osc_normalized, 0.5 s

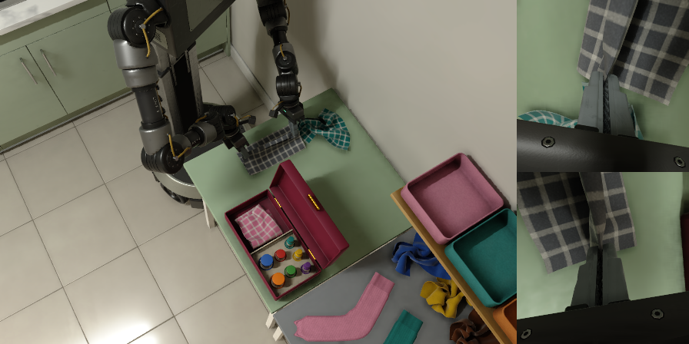R 377 -146 59, 48 1 -87, 82 -34 45, 3. L 465 46 60, 40 -20 -89, -83 34 -45, 3. Base. Camera 858 -807 1753, -22 34 -91, 80 60 3

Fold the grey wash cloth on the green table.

[-0.100, 0.039, -0.173, 0.001, -0.035, 0.013, 0.98, -0.090, 0.034, -0.175, -0.014, -0.033, 0.001, 0.97, 0.000, 0.000, 0.000]
